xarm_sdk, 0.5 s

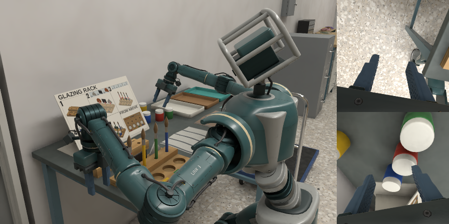R 677 -285 98, 25 34 -91, -96 -3 -27, 59. L 290 481 135, 0 0 -100, 1 -100 0, 44. Base. Camera -287 925 614, 56 -75 -35, -80 -60 -1
right.set_servo_cartesian([676.9, -285.0, 98.5, -163.3, 18.6, -82.7])
right.set_gripper_position(459)
left.set_servo_cartesian([289.6, 481.0, 135.4, 179.9, 0.1, 0.3])
left.set_gripper_position(340)
base.move(0.0, 0.0, 0.0)

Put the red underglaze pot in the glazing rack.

right.set_servo_cartesian([668.5, -282.7, 97.5, -171.1, 31.4, -100.9])
right.set_gripper_position(490)
left.set_servo_cartesian([289.5, 480.9, 135.1, 179.9, 0.1, 0.3])
base.move(-0.1, 0.0, 0.0)
